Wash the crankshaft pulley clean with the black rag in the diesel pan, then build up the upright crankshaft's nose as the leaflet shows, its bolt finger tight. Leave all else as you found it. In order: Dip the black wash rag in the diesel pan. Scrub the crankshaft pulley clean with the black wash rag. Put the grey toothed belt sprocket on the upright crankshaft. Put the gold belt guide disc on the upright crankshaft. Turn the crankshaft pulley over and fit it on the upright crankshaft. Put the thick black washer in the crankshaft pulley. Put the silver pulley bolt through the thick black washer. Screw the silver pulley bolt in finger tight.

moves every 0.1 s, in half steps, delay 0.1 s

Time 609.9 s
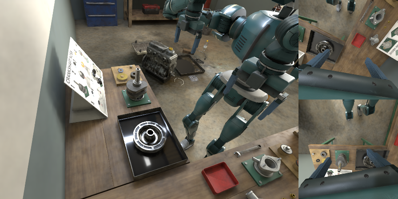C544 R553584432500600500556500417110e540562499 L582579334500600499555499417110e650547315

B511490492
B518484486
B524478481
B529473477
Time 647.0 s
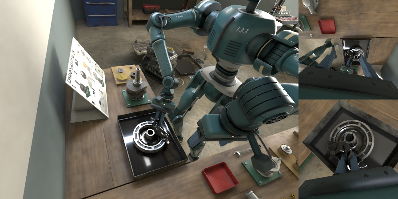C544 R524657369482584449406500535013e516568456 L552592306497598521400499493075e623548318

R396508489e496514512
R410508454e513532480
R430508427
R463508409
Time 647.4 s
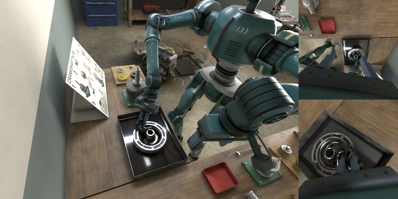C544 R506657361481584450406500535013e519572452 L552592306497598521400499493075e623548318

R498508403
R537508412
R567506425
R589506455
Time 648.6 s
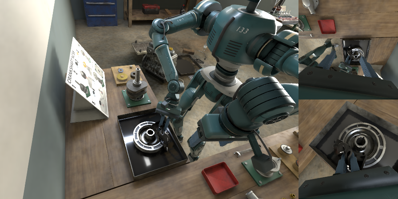C544 R532657364481584449406500535013e519572452 L552593306497598521400499493075e623548318

R409508547e472488554
R399508514e489490522
R400508487e503496492
R423506476
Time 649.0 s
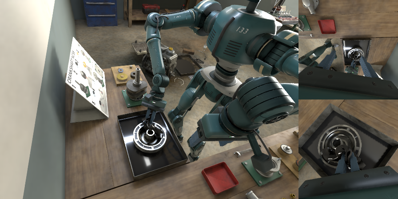C544 R512657367481584449406500535013e516570457 L552593306497598521400499493075e623548318

R453508479
R476506489
R490506497
R494508501
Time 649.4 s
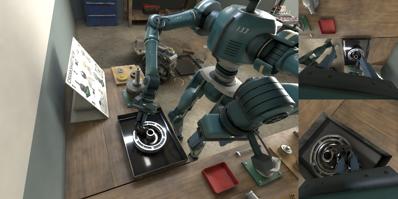C544 R506657364481584449406500535013e517571455 L552593306497598521400499493075e623548318

hold
hold
hold
R492508487
R489510469
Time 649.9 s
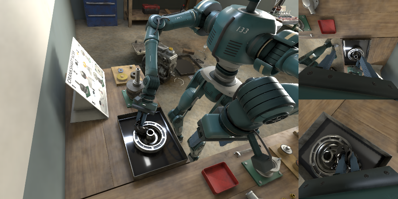C544 R506657363481584449406500535013e517572455 L552593306497598521400499493075e623548318

R489510439
R496510416
R527512412
R558512421
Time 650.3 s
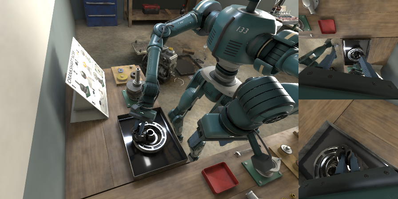C544 R506657347481584450406500535013e528579442 L552593306497598521400499493075e623548318

R584512446
R595512477
R599512512e493484502
R593510543
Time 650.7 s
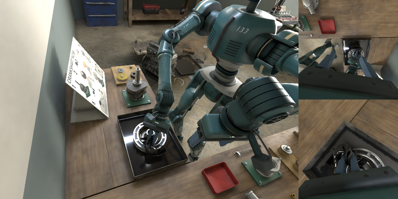C544 R525657341480584449406499535013e533578436 L552593306497598521400499493075e623548318

R570510573
R543512593
R505510602
R473510602
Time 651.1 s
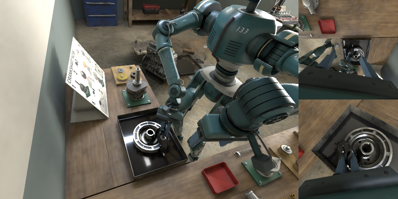C544 R534657358481583448406500535013e523571446 L552593306497598521400499493075e623548318

R437510586e456482567
R413512562e469480554
R401512525e483496532
R398512488e498518506
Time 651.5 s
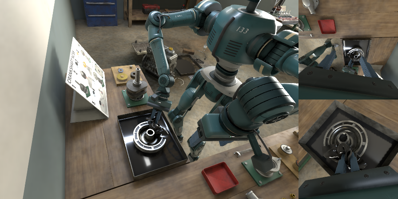C544 R519657370481584449406500535013e516568458 L552593306497598521400499493075e623548318

R412512451e515534477
R431510425e534544443
R466510406
R498510400
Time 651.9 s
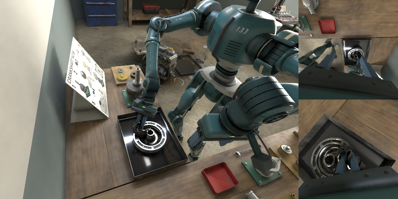C544 R505657355481584450406500535013e522575448 L552593306497598521400499493075e623548318

R537512412
R568510431
R589510459
R600510488e512492487
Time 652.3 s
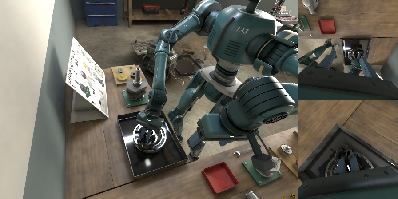C544 R517657340480584449406499535013e534580435 L552593306497598521400499493075e623548318

R593508526
R581508559
R552508587
R525508602
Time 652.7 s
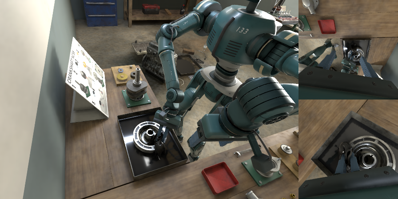C544 R534657350481584449406500535013e527572440 L552593306497598521400499493075e623548318

R488508602
R457508593
R425510569e463484562
R406510541
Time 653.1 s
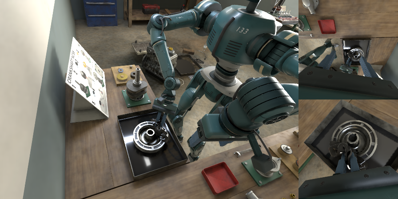C544 R526657368481584449406500534013e517569455 L552593306497598521400499493075e623548318

R394508507503502500500e488508526
R398508475e502524497
R416510441
R446510416
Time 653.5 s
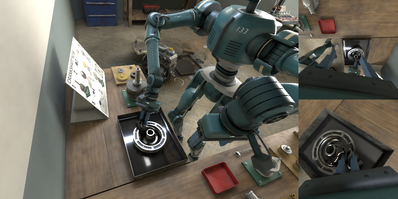C544 R507657363481584449406500535013e517571454 L552593307497598521400499493075e623548318

R485510404
R518510403
R556512417
R583512437
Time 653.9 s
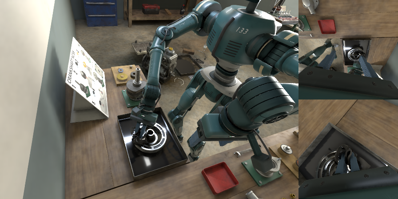C544 R509657343481584449406500535013e531580438 L552593306497598521400499493075e623548318

R598510474
R602510507e496484502
R588510547e467492530
R570508573
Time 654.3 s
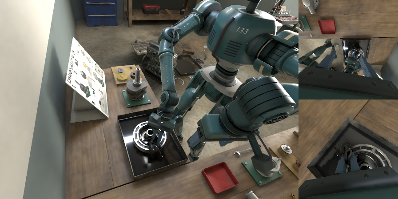C544 R529657343480584449406499535013e531577438 L552593306497598521400499493075e623548318

R541508594
R513510602
R471510598
R437512586e457486570
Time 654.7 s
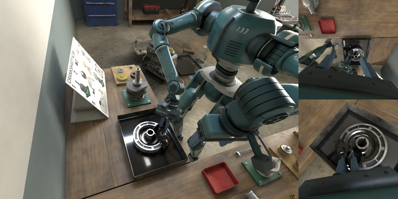C544 R532657363481583448406500535013e519573452 L552593306497598521400499493075e623548318

R412512559e470486553
R401512531e483488532
R398508495e499494502
R403500472506502499500
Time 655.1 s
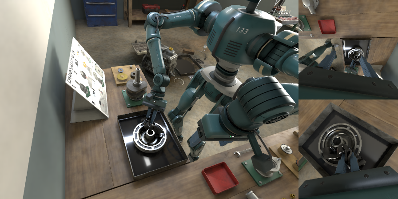C544 R513657369482584449406501535013e515570459 L552593306497598521400499493075e623548318

R426474482510502497500
R447452507516502495500
R446462532526502492500
R443490542532500487500
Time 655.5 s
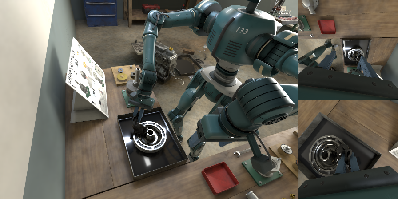C544 R499650369484590460407500536013e516567458 L552593306497598521400499493075e623548318

R456530535527500488500
R469556524519500492500
R483572512510500497500
R493572502
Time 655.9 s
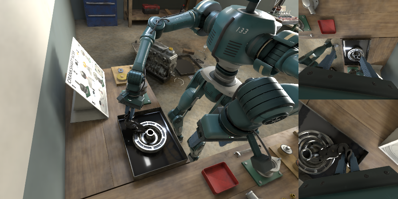C544 R492660375491596474406501535012e518576454 L552593306498598521400499493075e623548318

R500562497
R501544498
R501524498
hold
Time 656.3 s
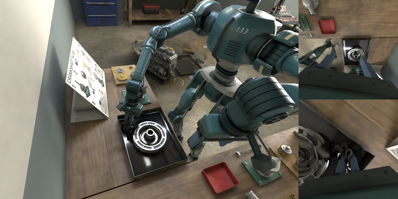C544 R492669374490596473406500535012e521583451 L552592306497598521400499493075e623548318

hold
hold
R500492503
R500472503
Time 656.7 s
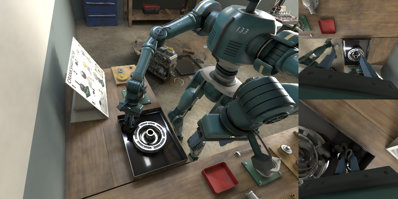C544 R492668374490596473406500535012e521582452 L552593306497598521400499493075e623548318

R500438497
R507410490
R529420479493500502500
R549454465485500506500
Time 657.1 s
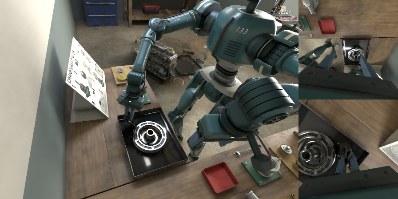C544 R495653372490595471406500535012e518572454 L552593306497598521400499493075e623548318

R552496462477500510500
R542526464470500513500
R526538452472500511500e513514480
R512532431478500506500
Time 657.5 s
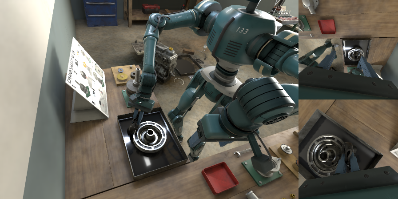C544 R503655364482587454407499536013e518570453 L552593306498598521400499493075e623548318

R511522410
R521520403498500499500
R548520414
R578520434
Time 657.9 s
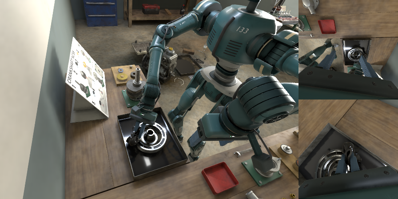C544 R508656344480584449406499535013e530579439 L552593306497598521400499493075e623548318

R597522468e532512471
R606522500e503506500
R599520538e476492522
R585520567
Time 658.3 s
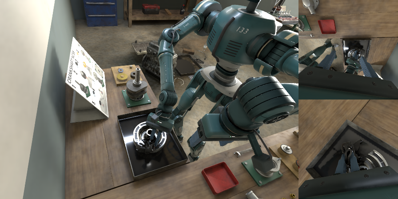C544 R528656342480583448406499535013e531577437 L552592306497598521400499493075e623548318

R551520592
R522518607
R483518605
R455516589e456484567
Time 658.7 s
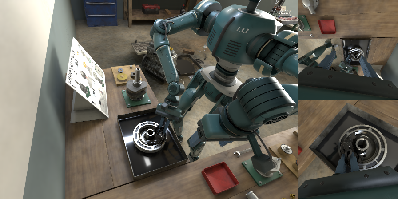C544 R532657362480583448406500535012e520573450 L552593306497598521400499493075e623548318

R423514565
R403514535
R395516496
R403516462
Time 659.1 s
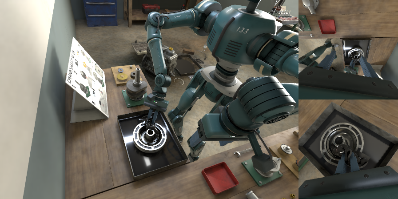C544 R515657368482584449406501535012e516570458 L552592307497598521400499493075e623548318

R428516430
R455516411
R497514405
R532512409
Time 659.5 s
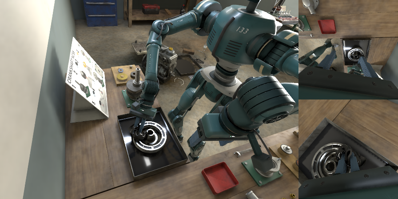C544 R505657351481584449406500535012e525578444 L552593306497598521400499493075e623548318

R564512426
R585512451
R598514489e512490487
R600514523e484488511
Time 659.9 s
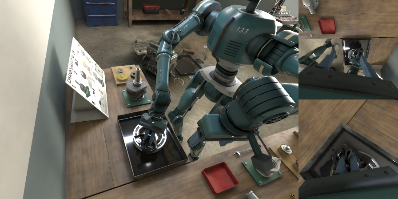C544 R521657340480584449406500535012e534579435 L552593306497598521400499493075e623548318

R587512561e462480534
R566510585e452476546
R527510601
R490510603
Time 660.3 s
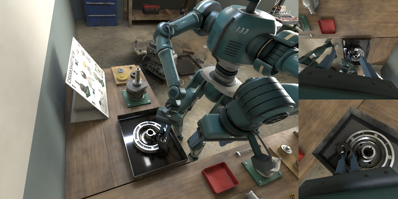C544 R534657355481583448406500535012e524573445 L552593306497598521400499493075e623548318

R454512590
R427514573e462486567
R406512541e478486539
R394510510e493488512
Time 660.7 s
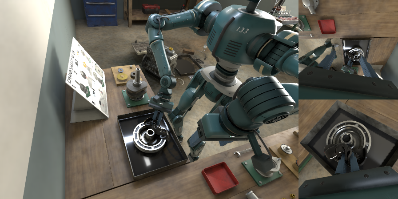C544 R522657369482584449406501535012e516570457 L552592306497598521400499493075e623548318

R398510473
R415508443
R447508417
R481506403
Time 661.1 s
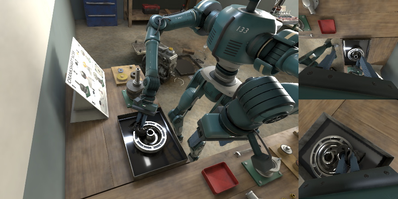C544 R504657358481584450406500535012e520574450 L552593306497598521400499493075e623548318

R521508403
R555510414
R584508443
R599506472e523492477
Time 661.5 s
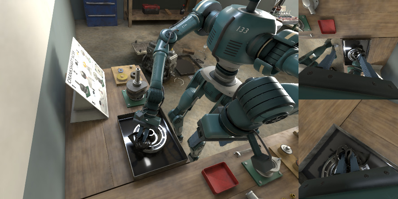C544 R514657340481584450406500535012e534580435 L552593306497598521400499493075e623548318

R600506513e487486508
R591506546e467482527
R566506575e453476545
R537506593
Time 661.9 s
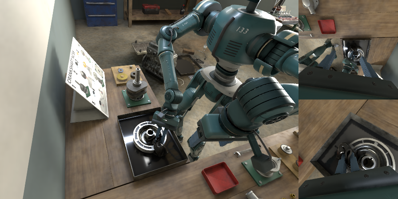C544 R532657348481584449406500535012e528575440 L552593306497598521400499493075e623548318

R501508601
R471508598
R438508581e457484570
R415506556e471480551
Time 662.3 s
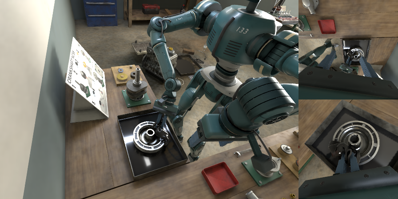C544 R527657367481584449406501535012e517571455 L552593306497598521400499493075e623548318

R400508519e487490523
R398510485e503500492
R412508451
R434508425
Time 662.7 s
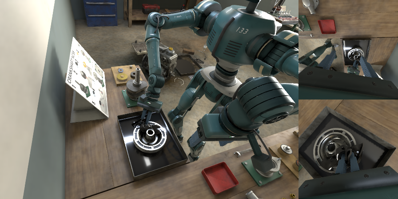C544 R508657365481584449406501535012e517570455 L552593306497598521400499493075e623549318

R471508405
R507508402
R548510414
R578510431
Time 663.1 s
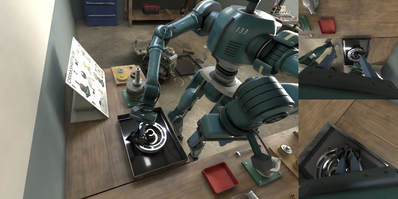C544 R508657345481584450406500535012e529580440 L552593306497598521400499493075e623548318

R595510461
R597510498e505488494
R592508537e472488527
R579506568e458480539
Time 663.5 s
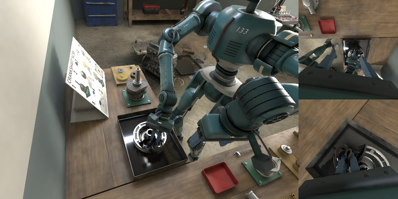C544 R528657343481584449406500535012e531577437 L552593306497598521400499493075e623548318

R551508592e449474554
R523508595e451482558
R507506563
R502506527
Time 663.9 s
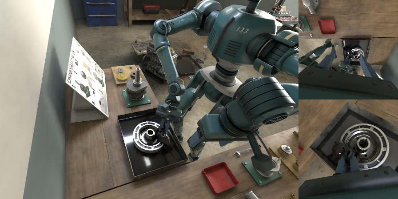C544 R535657359481584449406500535012e522573448 L552593306498598521400499493075e623548318

hold
hold
R471508538
R444508568
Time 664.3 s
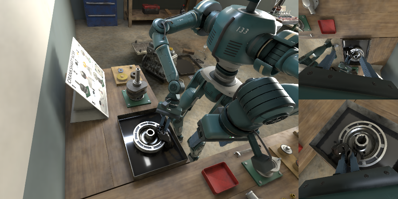C544 R533657362481584449406500535012e520573450 L552593306497598521400499493075e623548318

R414508563e466482557
R402508533
R395506496
R403498469
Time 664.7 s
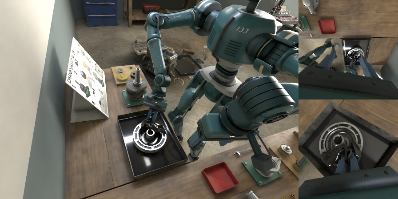C544 R514657369482584449406501535012e515570458 L552593306497598521400499493075e623548318

R425472480510500497500
R444448505516500495500
R442456526526502492500
R441490538531502489500
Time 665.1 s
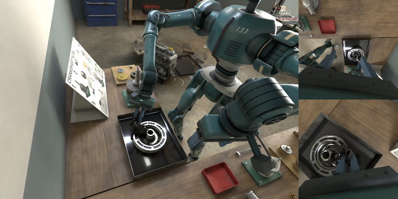C544 R500650369484590460407500536012e516567457 L552593306497598521400499493075e623548318

R452530534527500488500
R465556526519500492500
R482570517
R495570506504500501500
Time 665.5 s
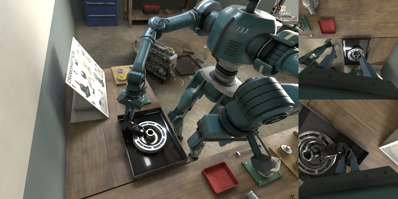C544 R492660374491596473407501536012e519576453 L552593306498598521400499493075e623548318

R499560502
R500544500
R500524500499500502500
hold
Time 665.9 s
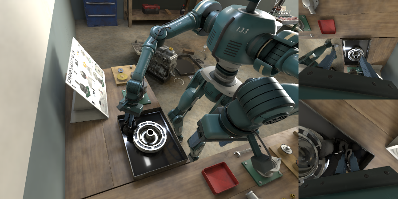C544 R492669374490596474407500536012e522583451 L552593306497598521400499493075e623548318

hold
hold
R499490502
R499468502
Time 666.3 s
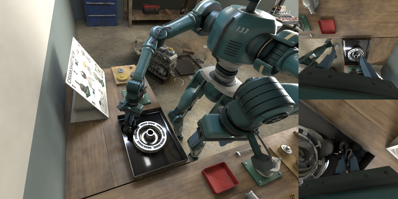C544 R493668375490596473406500535012e521582451 L552593306497598521400499493075e623548318

R501434498
R510412493
R531422479493500502500
R551456463485500506500
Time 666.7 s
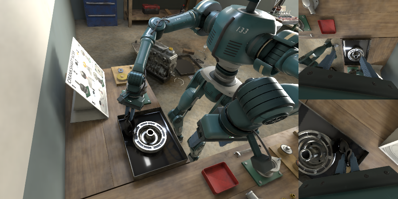C544 R495653372489595472407500535012e517571454 L552593306497598521400499493075e623548318

R552498462476500509500
R543528463469500511500e501498496
R524538453473500509500e513514482
R507530435480500507500
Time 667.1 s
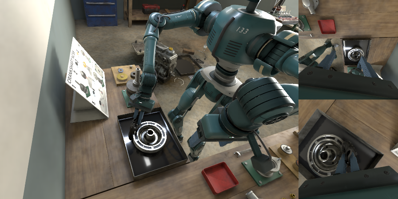C544 R504656364482587454407500535012e518570453 L552593306498598521400499493075e623548318

R507516415489500504500
R520508405
R548508414
R574508433
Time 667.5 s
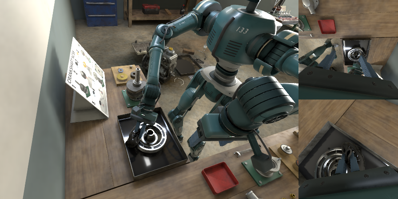C544 R508657345481584450406500535012e530579439 L552593306497598521400499493075e623548318

R595508464e533504467
R604510499e504496495
R598510537e476486522
R581510569
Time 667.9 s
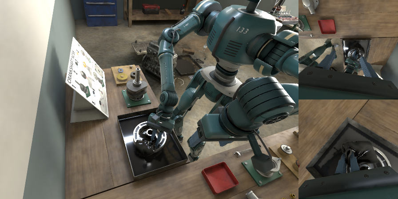C544 R529658343480584449406499535012e531577437 L552593306497598521400499493075e623548318

R548508592
R515508602
R477508600
R446508587e454484570
